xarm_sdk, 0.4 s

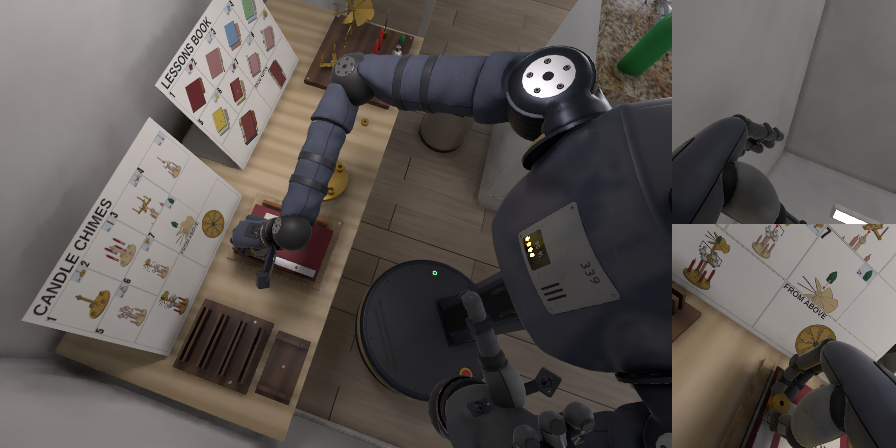R 555 -219 53, 0 1 -100, 85 -53 -1, 14, tips 16 33 124, 23 60 124, 6 63 124, -10 42 56, -22 41 51. L 319 83 620, 16 -70 70, -3 -71 -70, 96, tips 15 12 123, 21 -106 124, 4 -106 125, -13 -107 122, -28 -104 102. Camera 462 65 898, -12 -35 -93, -98 20 6
right.set_servo_cartesian([554.8, -219.4, 52.7, -179.7, -0.5, 58.2])
right.set_gripper_position(124)
right.move_thumb(15.5, 32.5, 123.7)
right.move_index(22.8, 60.5, 124.3)
right.move_middle(5.6, 62.6, 124.4)
right.move_ring(-10.0, 41.7, 56.4)
right.move_little(-21.7, 41.4, 50.8)
left.set_servo_cartesian([318.6, 82.8, 619.9, -45.1, -8.0, -174.6])
left.set_gripper_position(850)
left.move_thumb(15.1, 12.0, 123.1)
left.move_index(21.1, -105.6, 124.2)
left.move_middle(4.0, -106.2, 125.3)
left.move_ring(-12.6, -106.9, 121.5)
left.move_little(-28.1, -104.4, 102.2)

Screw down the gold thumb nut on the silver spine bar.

right.set_servo_cartesian([556.2, -220.8, 51.3, -180.0, -0.1, 5.8])
right.set_gripper_position(4)
right.move_thumb(16.7, 49.4, 118.0)
right.move_index(22.1, 55.7, 122.8)
right.move_middle(5.5, 54.5, 121.0)
right.move_ring(-10.6, 42.1, 56.1)
right.move_little(-21.2, 41.0, 51.0)
left.set_servo_cartesian([318.9, 82.1, 619.8, -45.1, -8.0, -174.7])
